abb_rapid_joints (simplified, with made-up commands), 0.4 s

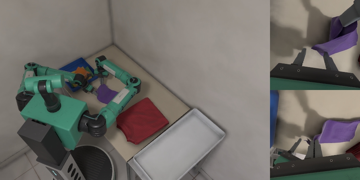R joints 85 15 -91 82 -82 95 59, 571 -11 117, -27 -4 -96, 15 -99 0, 2. L joints 72 38 -94 117 -116 58 -115, 496 35 40, 16 -41 -90, -34 -88 33, 55. Torso joints 639. Base. Camera -449 -680 1543, 58 21 -79, 34 -94 0
T_ROB_R: MoveAbsJ [84.6,15.2,-90.9,82.0,-81.6,95.1,58.8], v10, fine, tool0;
T_ROB_R: g_MoveTo 1.8;
T_ROB_L: MoveAbsJ [72.3,37.7,-93.9,117.2,-116.1,58.3,-115.0], v10, fine, tool0;
T_ROB_L: g_MoveTo 55.3;
Set_torso [639.1];
Set_base [0.0,0.0,0.0];

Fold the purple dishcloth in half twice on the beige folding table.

T_ROB_R: MoveAbsJ [84.7,15.3,-90.8,82.0,-81.4,95.3,58.7], v10, fine, tool0;
T_ROB_R: g_MoveTo 0.6;
T_ROB_L: MoveAbsJ [72.4,37.6,-93.9,117.2,-116.1,58.3,-115.1], v10, fine, tool0;
